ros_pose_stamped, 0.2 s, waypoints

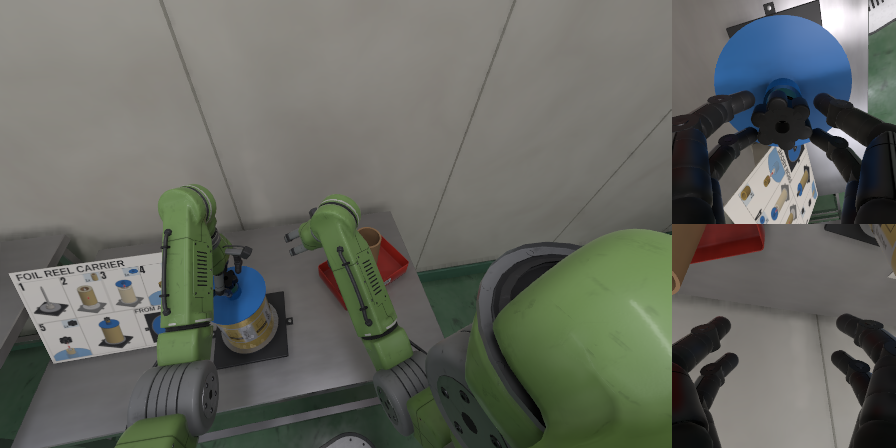R 558 -216 330, 57 -2 -82, 4 100 0, 89, tips 19 -53 147, 18 53 147, -18 53 147, -18 -52 147. L 563 16 298, 0 0 -100, -82 57 0, 49, tips 18 32 147, 18 -33 146, -18 -32 147, -18 32 147. Base. Camera 103 -39 927, 58 -32 -75, -48 -88 0
right_pose: {position: {x: 0.5577, y: -0.2163, z: 0.3305}, orientation: {x: 0.020, y: 0.955, z: -0.004, w: 0.296}}
right_gripper: {position: 0.0892}
right_thumb: {thumb_x: 0.0187, thumb_y: -0.0527, thumb_z: 0.1468}
right_index: {index_x: 0.0184, index_y: 0.0525, index_z: 0.1469}
right_middle: {middle_x: -0.0184, middle_y: 0.0527, middle_z: 0.1469}
right_ring: {ring_x: -0.0184, ring_y: -0.0523, ring_z: 0.1470}
left_pose: {position: {x: 0.5634, y: 0.0165, z: 0.2978}, orientation: {x: -0.466, y: 0.885, z: 0.002, w: 0.001}}
left_gripper: {position: 0.0490}
left_thumb: {thumb_x: 0.0180, thumb_y: 0.0324, thumb_z: 0.1469}
left_index: {index_x: 0.0184, index_y: -0.0325, index_z: 0.1464}
left_middle: {middle_x: -0.0184, middle_y: -0.0319, middle_z: 0.1466}
left_ring: {ring_x: -0.0184, ring_y: 0.0324, ring_z: 0.1469}
base: {forward: 0.0000, left: 0.0000, turn_left: 0.000}

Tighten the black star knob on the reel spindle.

right_pose: {position: {x: 0.5575, y: -0.2162, z: 0.3306}, orientation: {x: 0.020, y: 0.955, z: -0.004, w: 0.297}}
right_gripper: {position: 0.0895}
right_thumb: {thumb_x: 0.0187, thumb_y: -0.0535, thumb_z: 0.1467}
right_index: {index_x: 0.0184, index_y: 0.0526, index_z: 0.1468}
right_middle: {middle_x: -0.0184, middle_y: 0.0531, middle_z: 0.1469}
right_ring: {ring_x: -0.0184, ring_y: -0.0526, ring_z: 0.1470}
left_pose: {position: {x: 0.5631, y: 0.0166, z: 0.2978}, orientation: {x: -0.663, y: 0.749, z: -0.001, w: 0.002}}
left_gripper: {position: 0.0456}
left_thumb: {thumb_x: 0.0180, thumb_y: 0.0294, thumb_z: 0.1469}
left_index: {index_x: 0.0184, index_y: -0.0305, index_z: 0.1463}
left_middle: {middle_x: -0.0184, middle_y: -0.0289, middle_z: 0.1466}
left_ring: {ring_x: -0.0184, ring_y: 0.0293, ring_z: 0.1469}
